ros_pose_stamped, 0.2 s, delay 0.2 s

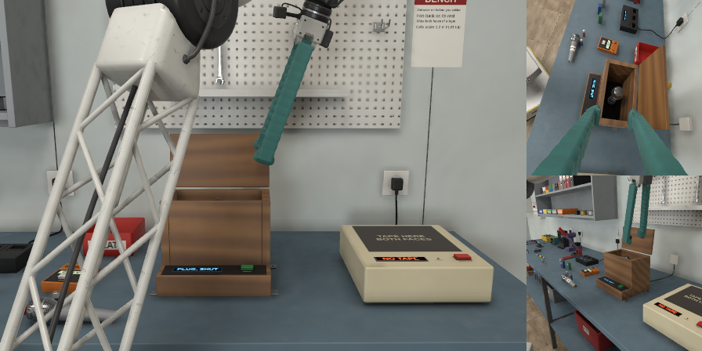R 783 333 328, -12 35 -93, 70 69 17, 70. Camera -23 -449 471, 70 69 -18, 70 -71 0
pose: {position: {x: 0.7826, y: 0.3327, z: 0.3277}, orientation: {x: -0.363, y: -0.912, z: -0.144, w: 0.123}}
gripper: {position: 0.0704}

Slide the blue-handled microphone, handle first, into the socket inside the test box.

finished: true
